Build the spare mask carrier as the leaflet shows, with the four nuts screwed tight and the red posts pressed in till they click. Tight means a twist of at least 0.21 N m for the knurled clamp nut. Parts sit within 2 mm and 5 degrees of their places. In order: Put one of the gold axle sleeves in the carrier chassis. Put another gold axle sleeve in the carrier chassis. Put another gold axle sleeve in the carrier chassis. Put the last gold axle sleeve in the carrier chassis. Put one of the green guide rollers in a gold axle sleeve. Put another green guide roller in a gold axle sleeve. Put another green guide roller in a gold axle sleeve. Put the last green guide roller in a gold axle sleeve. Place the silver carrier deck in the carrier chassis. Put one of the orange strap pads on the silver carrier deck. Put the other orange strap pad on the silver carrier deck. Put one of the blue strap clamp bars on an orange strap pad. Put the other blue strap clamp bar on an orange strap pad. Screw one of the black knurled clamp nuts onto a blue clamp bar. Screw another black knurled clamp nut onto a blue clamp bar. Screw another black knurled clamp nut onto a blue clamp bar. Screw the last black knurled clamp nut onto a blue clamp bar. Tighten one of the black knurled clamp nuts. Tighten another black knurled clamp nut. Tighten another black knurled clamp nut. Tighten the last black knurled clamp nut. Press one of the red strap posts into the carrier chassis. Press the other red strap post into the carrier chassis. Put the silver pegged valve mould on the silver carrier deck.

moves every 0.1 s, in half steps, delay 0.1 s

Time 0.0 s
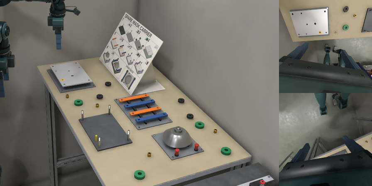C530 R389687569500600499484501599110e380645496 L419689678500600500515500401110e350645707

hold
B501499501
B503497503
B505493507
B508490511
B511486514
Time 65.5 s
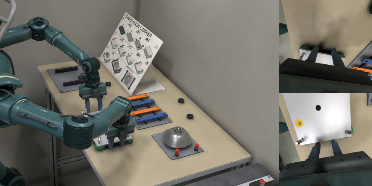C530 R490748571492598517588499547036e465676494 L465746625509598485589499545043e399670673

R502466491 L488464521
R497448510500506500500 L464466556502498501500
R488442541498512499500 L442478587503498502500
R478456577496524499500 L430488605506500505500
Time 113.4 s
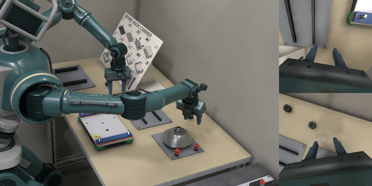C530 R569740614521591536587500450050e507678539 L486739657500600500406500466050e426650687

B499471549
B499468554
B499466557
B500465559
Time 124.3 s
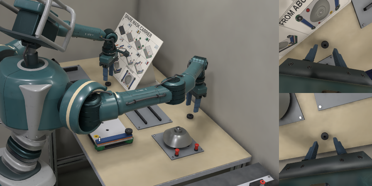C530 R571739633500600500455500589051e540677565 L476739694500600500461500408051e409666664

R498550496 L499542504
R498558496 L500550503
R500546500 L502540501
R500526500 L500522500
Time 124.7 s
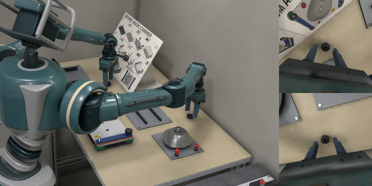C530 R570748633500600500455500589051e540682564 L476747695500600500461500408051e411671664

hold
hold
R500500500
R500500500500500500460 L500500500498500499460
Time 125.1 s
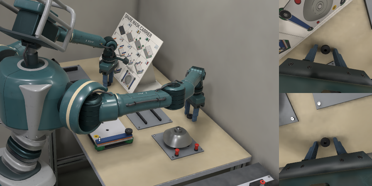C530 R570751633500600500455500589051e540683565 L476749695500600500461500408051e411671664

R500500500500500500460 L500500500498500499460
R500500500500500500460 L500500500500500500460
R500500500500500500464 L500500500500500500460
hold
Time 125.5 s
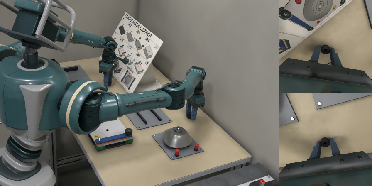C530 R570751633500600500455500589029e540683565 L476749695500600499461500408028e411672664

hold
R500496500 L500496500
R494480498 L501482496
R481462495500498500500 L503464487
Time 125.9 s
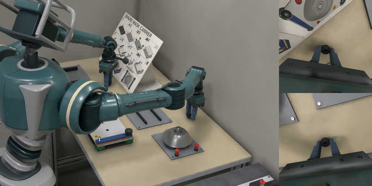C530 R570749633500600500455500589029e540682564 L476747694500600499460500408028e410671664

R448458485500484500500 L507452462
R413466475500466500500 L512448433500502500500
R394474470500456500500 L517452414500504500500
R387478469499452502500 L519454405500504500500
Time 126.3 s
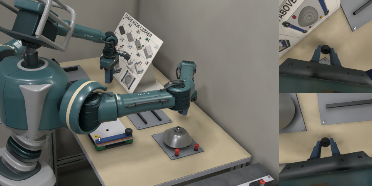C530 R554741628501600501437500578029e544677553 L478737682501600500459500409028e408660663

R385482468499450502500 L519458405499504502500
R382480468499446502500 L518462412499504502500
R382480468499442502500 L513472432
R385480468499442502500 L507482455498504499500
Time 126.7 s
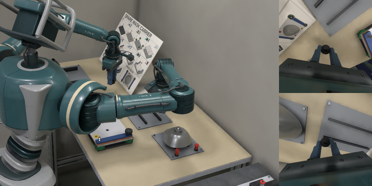C530 R529736621501600501412500547029e545675547 L482729663500600500457500410028e410652659

R385482468499442502500 L505490478
R384480470499442502500
R384480470497444500500e492482529
R384480470497444500500e488480541
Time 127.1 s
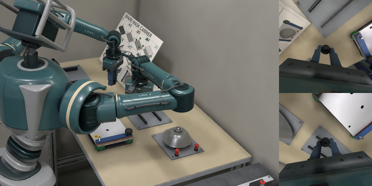C530 R501731613501600501400501501029e544672550 L482727661500600499456500410028e410651659

R388482470499446502500e485480544
R394482473499450502500e483484550
R418486478500454500500e485490544
R444490484499460502500e487492533
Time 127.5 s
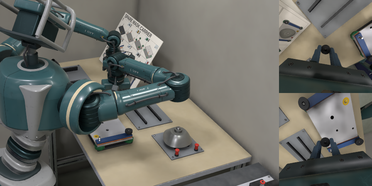C530 R483728608500600501405501469029e541669560 L482727661500600500456500410028e410651659

R471496492499476502500
hold
hold
hold
B496499497
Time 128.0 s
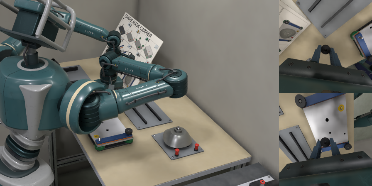C530 R479727607499600500409500459029e540668562 L482728661500600500456500410028e410651659

B484497490
B469493480
B456490472
B451489469
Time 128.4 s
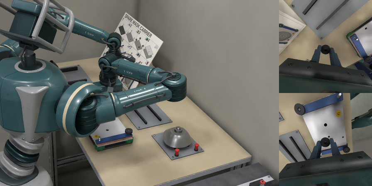C530 R477727592499600500407500464029e536668544 L484728646500600499451500413028e411651648

B453489471
B462491476
B476495485
hold
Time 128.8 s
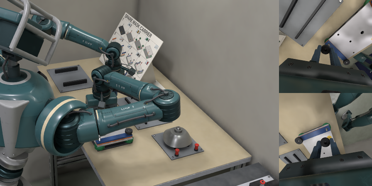C530 R474727572500600501404500471029e528668519 L484727625500600500445500417028e411651632

hold
hold
hold
hold
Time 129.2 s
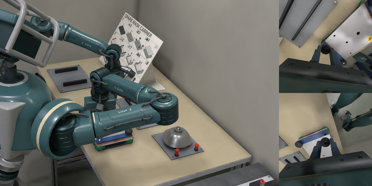C530 R474727572499600500404500471029e528668520 L484728625500600499445500417028e411651632

hold
hold
R499510504 L507510498
R499520507 L511518496
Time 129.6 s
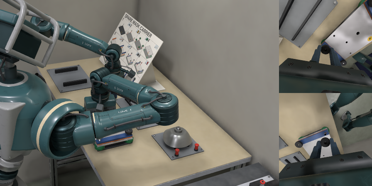C530 R473728572499600501404500471029e528668520 L484728625500600499445500417028e412652632

R501516506 L510516497
R500504503
hold
hold
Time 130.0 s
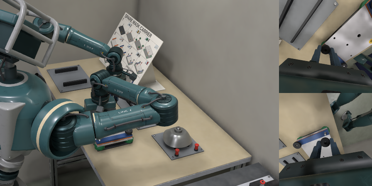C530 R473730573499600500404500471029e528670521 L485730624500600499445500417028e413653631

hold
hold
R500500500
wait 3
R501508486 L484504508
R503516474 L470508515
R502516481 L476510511
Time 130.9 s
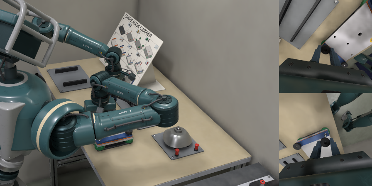C530 R474732570499600501404500471029e529671519 L481731626501600500445500417028e410652633

R501516493 L492512504
R500516500 L500516500
R500514500 L500516500
R500512500 L499514502
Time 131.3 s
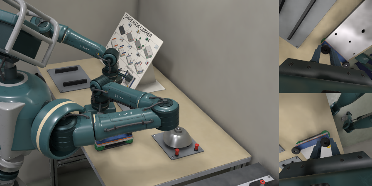C530 R474735569499600500404500471029e529672518 L481734626500600499445500417028e410653634

R500514500 L500514500
R500514500 L500514500
R500514500 L500514500
R500512500 L500512500
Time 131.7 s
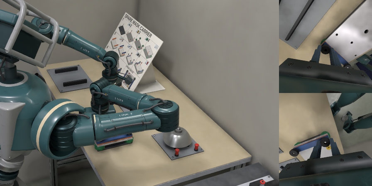C530 R474738569499600500404499471029e529674519 L481737626500600499445500417028e410655634

R502510501 L500510500
hold
R502506501
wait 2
R502506501500546500500 L500504500500548500500
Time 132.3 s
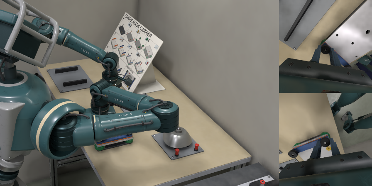C530 R474739569499600501404499471029e529675519 L481738626501600499445500417028e411656634

R504506501500592500500e500498500 L500504500500596500500
R504506501500610500500 L500504500500616503500
R503506500500612500500 L500504500500616503500
R503506500500612500500 L500506500499614502500
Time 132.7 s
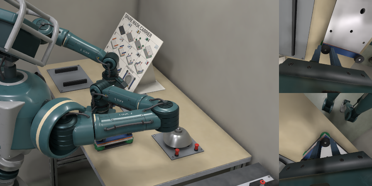C530 R474739569500600501406500533029e530674518 L481738627500600500405500468028e410659636

R503506500500614500500e500502500 L498506499499616502500
R503506500500614500500 L498506499499616502500
R501506498501614498500 L498506499499618502500
R501506498501612498500e500502500 L498506499500616503500
